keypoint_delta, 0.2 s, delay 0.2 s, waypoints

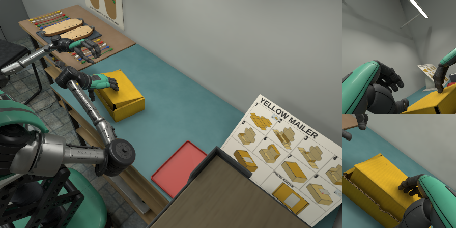R -233 717 699, 6 99 14, 70 -15 70, 88, tips 15 -5 124, 21 98 125, 4 100 125, -12 100 122, -28 99 105. L -302 669 871, 74 45 -50, -53 84 -4, 23, tips 15 -28 124, 21 -65 125, 4 -66 125, -12 -66 121, -28 -68 109. Base. Camera 826, 7 76 64, 100 -10 0

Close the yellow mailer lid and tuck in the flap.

R498526496501500502495502496t500500500i500501500m500497500r500500500 L500499502499501499500501499t500500500i500499500m500500500r500500500l499501500 B501500500
